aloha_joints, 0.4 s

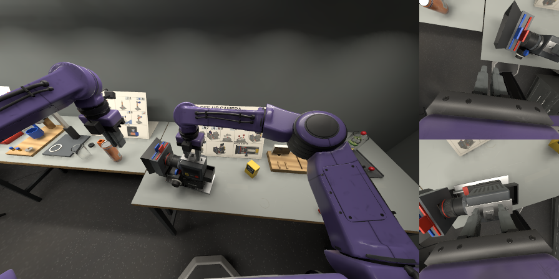R joints 108 5 75 78 -40 -98 -64, 501 52 1071, 1 -1 -100, -32 -95 0, 40. L joints 131 60 67 102 -27 -122 -109, 479 300 1185, 0 0 -100, -18 -98 0, 12. Torso joints 818. Base. Camera 132 -3 1536, 70 -3 -71, -4 -100 0
[2.281, 1.052, 1.161, 1.772, -0.466, -2.127, -1.910, 0.13, 1.893, 0.095, 1.304, 1.354, -0.695, -1.709, -1.109, 0.42, 0.818, 0.000, 0.000, 0.000]

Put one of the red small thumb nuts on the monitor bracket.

[2.282, 1.050, 1.161, 1.773, -0.465, -2.126, -1.907, 0.13, 1.984, 0.168, 1.318, 1.426, -0.605, -1.766, -1.091, 0.42, 0.818, 0.000, 0.000, 0.000]
